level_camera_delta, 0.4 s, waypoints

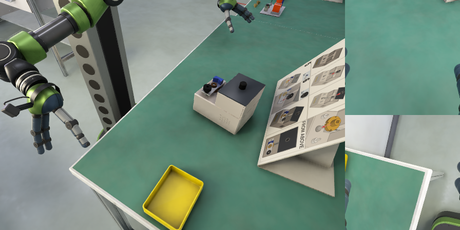R -274 426 290, 26 80 -54, -90 41 17, 126, tips 0 -75 146, 12 74 147, -12 74 147. L 325 422 969, 58 57 -58, -74 5 -68, 126, tips 0 75 145, 12 -74 147, -12 -74 147. Base. Camera 522, 0 74 67, 100 0 0

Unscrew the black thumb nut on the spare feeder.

R500501499500500500500 L500500499 B477421544
